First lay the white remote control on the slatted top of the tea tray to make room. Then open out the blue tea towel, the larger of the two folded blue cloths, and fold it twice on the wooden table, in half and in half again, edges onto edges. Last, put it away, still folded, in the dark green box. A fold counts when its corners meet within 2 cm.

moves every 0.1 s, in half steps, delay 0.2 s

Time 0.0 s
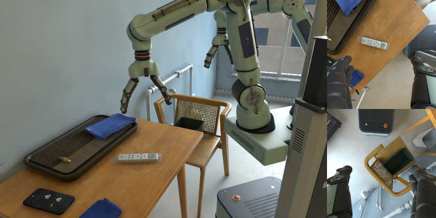C524 R584590620500600500405500469152t500408677i515590678m485590678e664512583 L479591467500600500595500531153t500592677i515409678m485409678e563498488

hold
L498508500500492500500t500496500i500504500m500504500
L496522503500482502500t500493500i500508500m500508500
L494536503502472502500t500490500i500510500m500510500
L494542503503466504500t500490500i500510500m500510500
L494546503503462504500t500491500i500510500m500510500
L493546505503462504500t500493500i500510500m500510500
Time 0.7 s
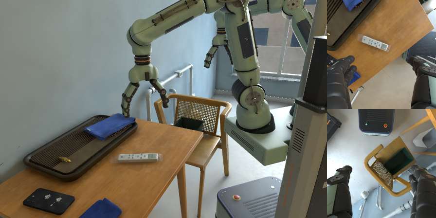C524 R584590620500600500405500469152t500408677i515590678m485590678e664512583 L478596468499600501590500544142t500583677i515419678m485419678e561499488

L493546505503462504500t500494500i500510500m500510500
L493546505503464504500t500494500i500511500m500511500
L495546505503464504500t500493500i500511500m500511500
L492546503501464504500t500493500i500511500m500511500
L492546503501462506500t500492500i500511500m500511500
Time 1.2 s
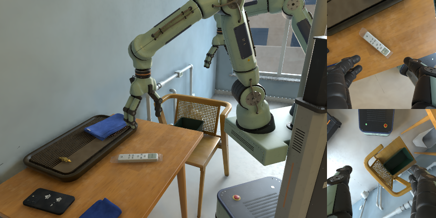C524 R584590620500600500405500469152t500408677i515590678m485590678e664512583 L476609469496600502567501574111t500570677i515437678m485437678e556500488

L495546505503462506500t500492500i500504500m500504500
L495546505503462504500t500491500i500505500m500505500
L492544503503462504500t500491500i500504500m500504500
L493546505503464504500t500496500i500500499m500500499
L495546505503464504500t500497500i500505500m500505500
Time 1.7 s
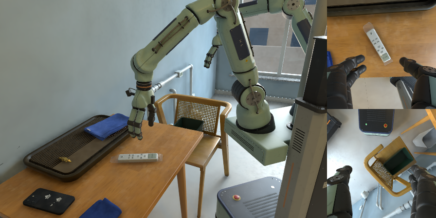C524 R584590620500600500405500469152t500408677i515590678m485590678e664512583 L474620470492600502541501591090t500559677i515446678m485446678e552502488

L493546505501464504500t500502500i500502500m500502500
L492546503501462504500t500498499
L495540505503466504500i500502500m500502500
L496530503503474504500t500489499i500508499m500508499
L496518503500484502500t500499500i500499500m500499500
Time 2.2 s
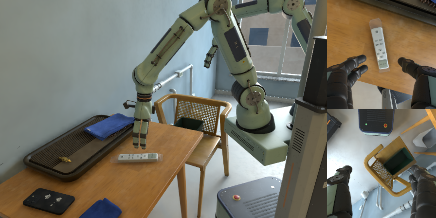C524 R584590620500600500405500469152t500408677i515590678m485590678e664512583 L472633471489599500506500600082t500555676i515450678m485450678e545505488

Lt500497500i500499500m500499500
Lt500502500i500496500m500495500
Li500498500m500498500
hold
L502506500t500498500i500502500m500502500
L502526498t500495500i500505500m500505500
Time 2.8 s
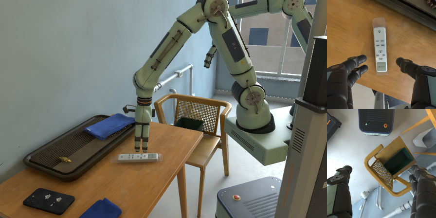C524 R584590620500600500405500469152t500408677i515590678m485590678e664512583 L472636472488599500499500600078t500551676i515451678m485450678e543506488

L499546496500502502500
L497556496t500495500i500505500m500505500
L500556498i500502500m500502500
L502550500t500490499i500507499m500507499
L500540500t500499500i500501500m500501500
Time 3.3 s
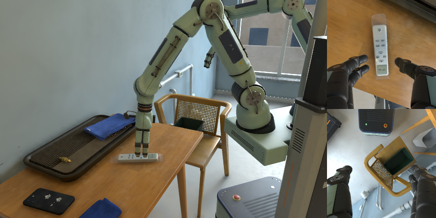C524 R584590620500600500405500469152t500408677i515590678m485590678e664512583 L471645471488599500500500600068t500546676i515456678m485455678e536510487

L500522500t500494500i500505500m500505500
Lt500504501i500499501m500499501
hold
Lt500504500i500498500
Lt500499500i500501500m500501500
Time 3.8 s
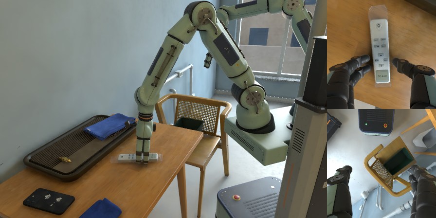C524 R584590620500600500405500469152t500408677i515590678m485590678e664512583 L472652471487599500500500600059t500540676i515460678m485459678e532513487

Lt500495500i500505500m500504500
Lt500492500i500508500m500508500
Lt500490500i500510500m500510500
Lt500497500i500501500m500502500
Lt500495499i500504499m500504499
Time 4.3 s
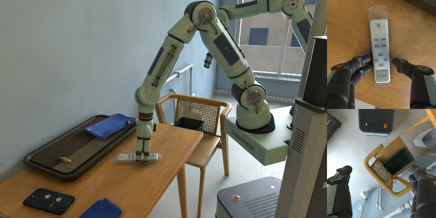C524 R584590620500600500405500469152t500408677i515590678m485590678e664512583 L472652471487599500500500600049t500536677i515465678m485465678e533513487

Lt500498500i500502500m500502500
Lt500495500i500505500m500505500
Lt500501500i500504500m500505500
Lt500496499i500503499m500503499
Lt500490497i500506498m500507498
Lt500484495i500509497m500509497
hold
Lt500485496i500511497m500511497
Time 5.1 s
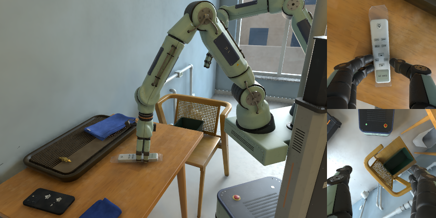C524 R584590620500600500405500469152t500408677i515590678m485590678e664512583 L472652471487599500500500600040t500532676i515470678m485469678e533513487

L500500500
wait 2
L498472502
L494442503
L486420504
L477416507t500486496i500505499m500515496
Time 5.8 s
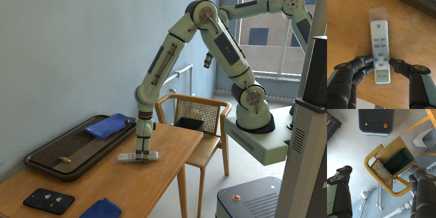C524 R583590620500600500405500469152t500408677i515590678m485590678e664512583 L471649471487599500500500600038t500531676i515472677m485469678e534512487

R500500500 L449430511500504498500
L421450515500510498500
L400476518500512500500
L389494517500512500500e431546497
L385502518500514500500t500488496i500504499m500514496
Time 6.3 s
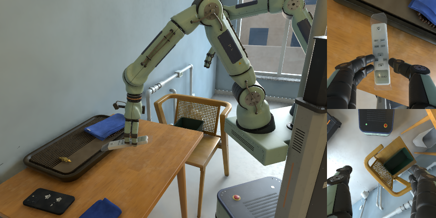C524 R584590620500600500405500469152t500408677i515590678m485590678e664512583 L456631474488599500505500600037t500530676i515474677m485468678e535511489

L385504516500514502500
L386504520500514502500
L392504519500512502500
L401504518500512502500
L413502514500510502500
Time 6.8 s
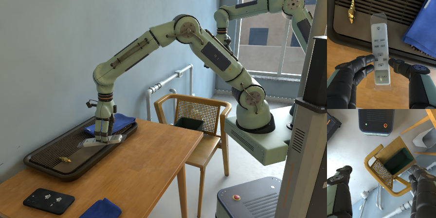C524 R584590620500600500405500469152t500408677i515590678m485590678e664512583 L427632479489599502517500599037t500530676i515474677m485468678e515528489

L421500513501510504500
L431500510501508504500
L443502508500506502500
L448502507500506502500
L450502507500506502500
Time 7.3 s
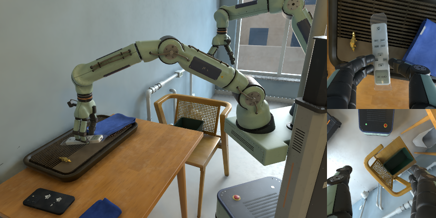C524 R584590620500600500405500469152t500408677i515590678m485590678e664512583 L408633482489599503524499597037t500530676i515474677m485468678e504543490

L454512506501504504500
L462530505499504504500
L477542505
L488546504
L496532501
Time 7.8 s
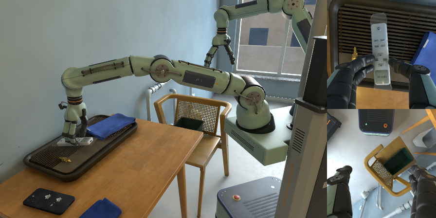C524 R584590620500600500405500469152t500408677i515590678m485590678e664512583 L397637484488599503529500596037t500530676i515474677m485468678e495562491

L500516498
Lt500489497i500507499
Li500506499m500509498
Lt500492498m500508498
L500506500t500494499i500502500m500506499
L500510500t500496499i500501500m500505499
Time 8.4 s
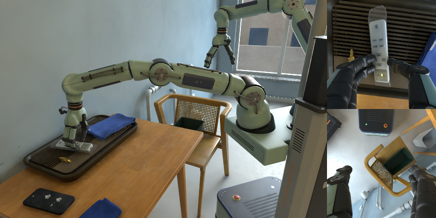C524 R584590620500600500405500469152t500408677i515590678m485590678e664512583 L396642484487599503529501596030t500526675i515476676m485472677e493566491

L500516500t500497499
L500500500500500500500t500498500i500499501m500503500
Li500498501
Li500499501
Lt500496499m500504499
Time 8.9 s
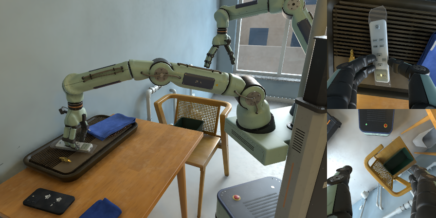C524 R584590620500600500405500469152t500408677i515590678m485590678e664512583 L396642484487599503529501596031t500527675i515476677m485473677e493565492

Li500501500m500505499
hold
L502502500t500497500
Lt500499500m500502500
L502502500502500498500t500500499i500499500m500499500
Lt500500499
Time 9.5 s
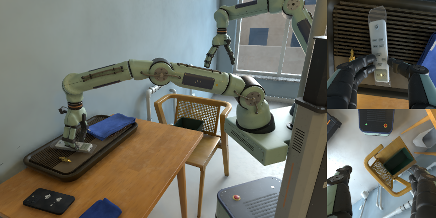C524 R584590620500600500405500469152t500408677i515590678m485590678e664512583 L396642484487599503529501596031t500527676i515476677m485472678e494565492

Lt500501500i500498500m500499500
Lt500501500i500498500m500498500
Lt500503500i500496500m500497500
Lt500506500i500492500m500492500
Lt500509501i500489501m500489501
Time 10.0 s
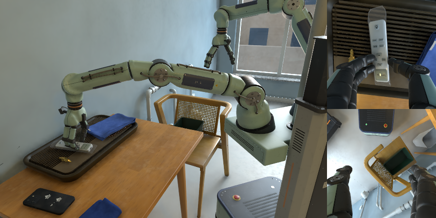C524 R584590620500600500405500469152t500408677i515590678m485590678e664512583 L396642484487599503529500596034t500529676i515474677m485472677e493566491

Lt500511501i500487501m500488501
Lt500509501m500493501
Lm500497500
hold
hold
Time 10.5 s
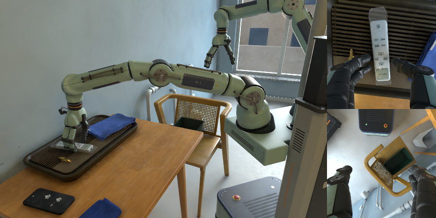C524 R584590620500600500405500469152t500408677i515590678m485590678e664512583 L396642484488599504529500596059t500541677i515461678m485459678e493566491

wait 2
L500470500500500502500t500497500i500502500m500502500
L502442502499502504500t500494500i500506500m500506500
L516424516498504502500t500491500i500509500m500509500
L531432534497506496500t500489500i500511500m500511500
L541456547495508497500t500497500i500507500m500507500
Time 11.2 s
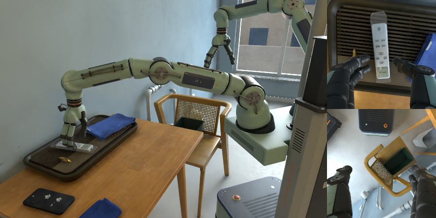C524 R584590620500600500405500469152t500408677i515590678m485590678e664512583 L396637484486599503529501596058t500540677i515461678m485460678e494563491

L546482554494510497500t500495498i500503499m500503499
L550494558494512499500t500498500i500501500m500501500
L560498566494512499500t500495500i500504500m500504500
L569498577492514497500t500497500i500503500m500503500
L577496586492516497500t500499500i500500501m500501500
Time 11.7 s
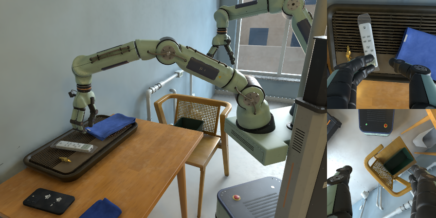C524 R584590620500600500405500469152t500408677i515590678m485590678e664512583 L408627498487599500538505593038t500530676i515470678m485470678e505539499

L577498590492518497500t500499500i500502500m500502500
L579498590492518497500t500496499i500503499m500503499
L579498588490518497500t500500501i500501500m500500501
L579498588490516497500t500499500i500501500m500501500
L577498588492516497500t500501500e533470520
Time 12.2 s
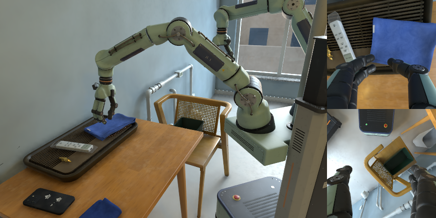C524 R584590620500600500405500469152t500408677i515590678m485590678e664512583 L426627517488599495550510586031t500527676i515474678m485474678e516526506

L575498587492516497500m500501500e528476516
L570498579492516497500t500501500
L555500565494512497500
L538500543496508499500
L519500522498504498500
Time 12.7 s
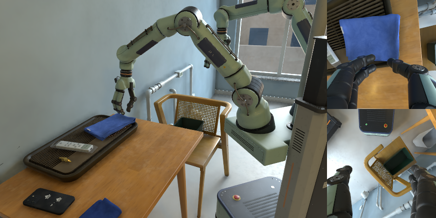C524 R584590620500600500405500469152t500408677i515590678m485590678e664512583 L445626539488599489562517577030t500527676i515475678m485474678e525518511

L507498507
hold
hold
L500518500
L500538500
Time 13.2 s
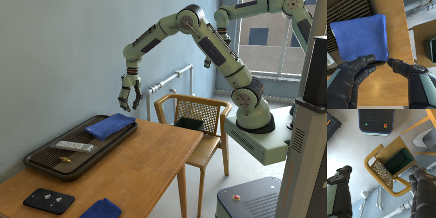C524 R584590620500600500405500469152t500408677i515590678m485590678e664512583 L451626545488598487565518574031t500527676i515475678m485474678e526517513

L500550500
L500548500
L500542502
L500538502
L500524500
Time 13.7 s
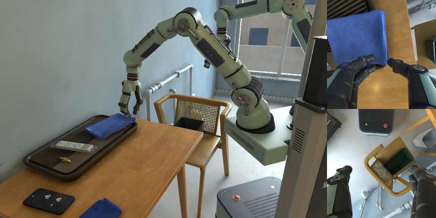C524 R584590620500600500405500469152t500408677i515590678m485590678e664512583 L450635545489598487565517574031t500527676i515475678m485474678e523520516

hold
hold
hold
hold
Lt500497500i500503500m500504500
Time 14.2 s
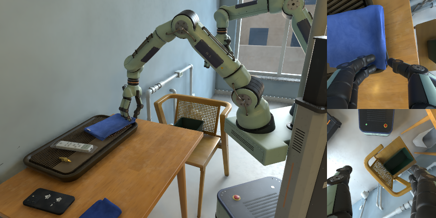C524 R584590620500600500405500469152t500408677i515590678m485590678e664512583 L450641545488598487565518574031t500527676i515475678m485474678e522522517

Lt500496500i500505500m500505500
Lt500496500m500505500
Lt500496500i500505500m500505500
Lt500496500i500505500m500505500
Lt500496500m500505500
Lt500496500i500505500m500505500
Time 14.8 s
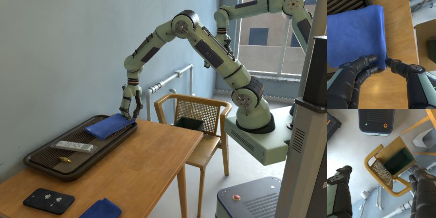C524 R584590620500600500405500469152t500408677i515590678m485590678e664512583 L450640545488598487565518574019t500522676i515480678m485480678e522522517

Lt500496500i500505500m500505500
Lt500496500i500505500m500505500
Lt500496500i500505500m500505500
Lt500496500i500505500m500506500
Lt500496500i500505500m500506500
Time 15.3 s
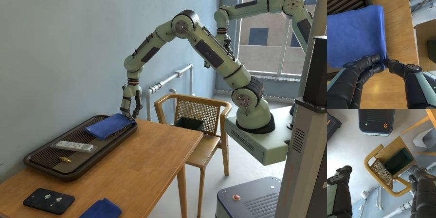C524 R584590620500600500405500469152t500408677i515590678m485590678e664512583 L450640545488598487565518574005t500515676i515488678m485488678e522522517

Lt500496500i500505500m500506500
Lt500496500i500505500m500506499
Lt500495500i500506500m500505499
Lt500499499i500502499m500503498
Lt500495498i500505498m500506498
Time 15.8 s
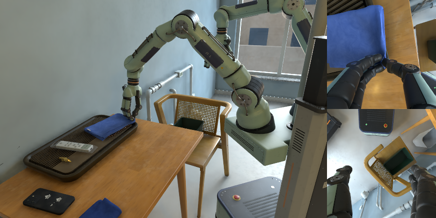C524 R584590620500600500405500469152t500408677i515590678m485590678e664512583 L450640545488598487565518574000t500513677i515493679m485493679e522522517

Lt500491496i500507496m500509496
Li500507497
Lm500508497
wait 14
R495506491494504501500t500502500i500498500m500498500 L489474495506496499500
R487510480488510502500t500506500i500494500m500494500 L478446489510492501500
R482516470484514504500t500509500i500491500m500491500 L465416481514490502500
R477518465480516505500t500510500i500490500m500490500 L461402479519488503500
R476522461478518505500t500510500i500490500m500490500 L459394477521486503500
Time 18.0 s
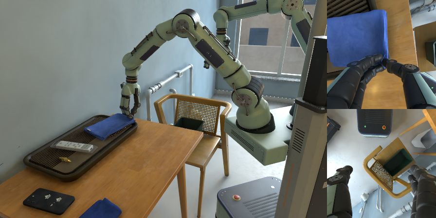C524 R582591618500600496404498472152t500411677i515587679m485587679e663513584 L448635544488599490563515576000t500512677i515494679m485494679e523520514

R474522459477520505500t500508500i500490500m500490500 L463392479521484503500
R474522459477520505500t500506499i500490499m500490499 L473390480519482505500
R474522459477520505500t500506499i500490499m500490499 L487386482519480505500
R474524459477520505500t500506500i500490500m500490500 L504386485515476504500
R474522457477518507500t500507500i500490500m500490500 L514386488513472504500
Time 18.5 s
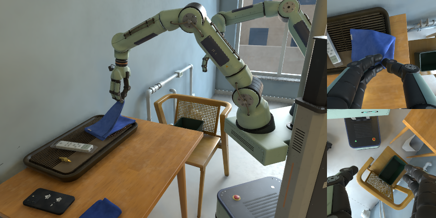C524 R576596608494597478401491490123t500426677i515571678m485571678e661516587 L439608539485599505552503585000t500512677i515494679m485494679e529514506

R476522459477518507500t500508500i500489500m500489500 L523388491511470505500
R476522461477520507500t500509500i500488500m500488500 L529388490511470505500
R476524459477520505500t500509500i500488500m500488500 L531388492511470505500
R474524459477520505500t500509500i500488500m500488500 L531388492513470504500
R474524459477520505500t500508500i500488500m500488500 L539394491513468504500
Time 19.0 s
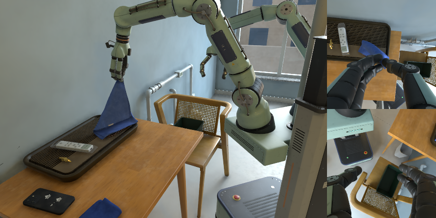C524 R568602595482590459402486511092t500438677i515553678m485553678e660520592 L443576536477597513527493596000t500512677i515494679m485494679e544505497

R474524457475520508500t500508500i500488500m500488500 L549406491510468503500
R476524457475520508500t500509500i500489500m500489500 L555434492503470494500
R476524459477520505500t500510500i500489500m500489500 L558464494496472482500
R474522459478520505500t500511500i500489500m500489500 L560488498492474475500
R476522459478520505500t500511500i500495500m500495500 L566504497490476471500
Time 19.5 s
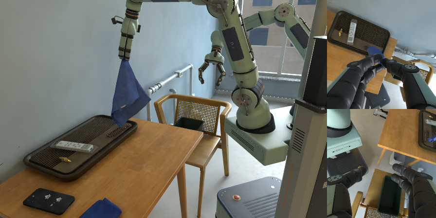C524 R562608585472580447405486530065t500450677i515537678m485537678e660522595 L454554534472595514502486599000t500512677i515494679m485494679e554501490

R478522461479518507500t500511500i500495500m500495500 L570514494490476469500
R478522461479518507500t500511500 L570524492490476469500
R476524461478520505500t500501500i500499500m500499500 L559542490490482475500
R476522461478520505500t500505499i500494499m500494499 L550560485494490483500
R478522461479518507500t500502500i500499500m500499500 L541574478
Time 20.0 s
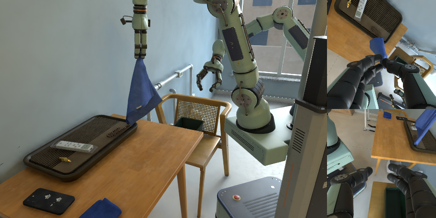C524 R555614574459567438412490547038t500466677i515526678m485526678e660526600 L471555532493600503477495597000t500512677i515494679m485494679e554501491

R479522463481516507500t500505500 L534580471499498496500
R479520463484512504500t500501500i500501500m500501500 L541574462e543490478
R476520461488510504500t500507498i500495499m500495499 L550562453
R478520461492508503500t500502500i500501500m500501500 L559550447
R479520463492506503500 L563544447
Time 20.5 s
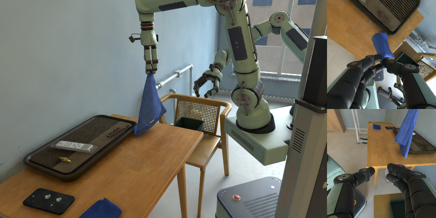C524 R548619564447554435421496561031t500471676i515524678m485524678e660533606 L482573526501600500472500596000t500512677i515494679m485494679e561499486

R478520461492506503500 L563542445
R479520465494506501500 L563542447
R481516468496506501500 L554534456
R487512476496504501500 L540526466
R492508487 L522514483
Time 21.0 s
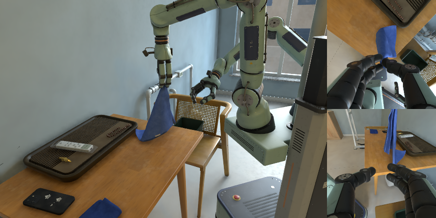C524 R542624554442549434424499565029t500473676i515525678m485525678e655540609 L498585512500600500472500596000t500512677i515494679m485494679e578497477

hold
hold
hold
hold
hold
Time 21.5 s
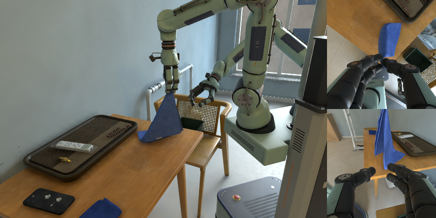C524 R540626551441547434426500567030t500473676i515525678m485525678e653542609 L503589507500600500472500596000t500512677i515494679m485494679e583498475

hold
hold
hold
hold
hold
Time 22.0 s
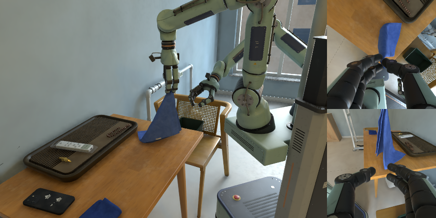C524 R540626551441547434426500567030t500473676i515525678m485525678e653542609 L503589507501600500472500596000t500512677i515494679m485494679e583497475

hold
hold
L500500498
hold
hold
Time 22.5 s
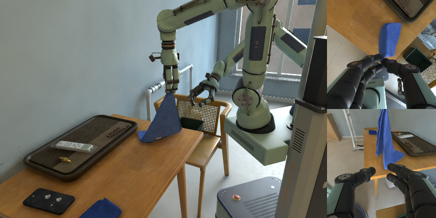C524 R540626551441547434426500567030t500473676i515525678m485525678e653542609 L503589507501600500472500596000t500512677i515494679m485494679e583497475

hold
hold
hold
hold
hold
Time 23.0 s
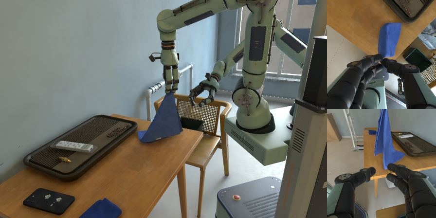C524 R540626551441547434426500567030t500473676i515525678m485525678e653542610 L503589507501600500472500596000t500512677i515494679m485494679e583497475

hold
hold
hold
hold
hold
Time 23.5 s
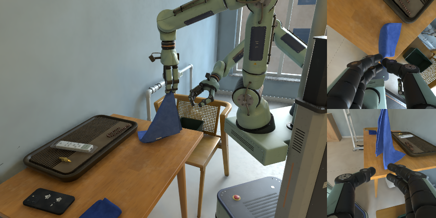C524 R540626551441547434426500567030t500473676i515525678m485525678e653542610 L503589507501600500472500596000t500512677i515494679m485494679e583497475

hold
hold
hold
hold
hold
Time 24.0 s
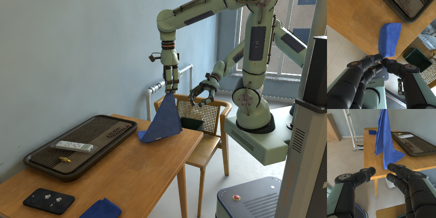C524 R540626551441547434426500567030t500473676i515525678m485525678e653542609 L503589507501600500472500596000t500512677i515494679m485494679e583497475

hold
hold
hold
hold
hold
hold
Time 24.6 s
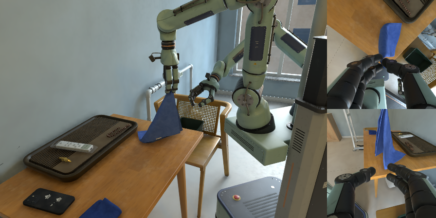C524 R540626551441547434426500567030t500473676i515525678m485525678e653542609 L503589507501600500472500596000t500512677i515494679m485494679e583497475

R489506481498502502500
R478512459
R467522434497502505500
R459524421497502505500 L500500500
R458528413497504505500
R456526413497504505500
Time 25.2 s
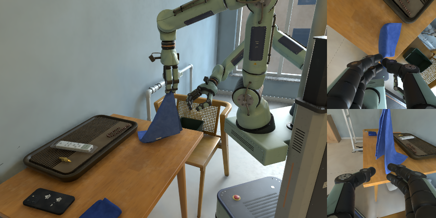C524 R534630539440544434426500568030t500473676i515525678m485525678e646550610 L503589507501600500472500596000t500512677i515494679m485494679e583498475

R459526421497504505500
R462524433497504505500
R469520448
R473516463498502502500
R474514471
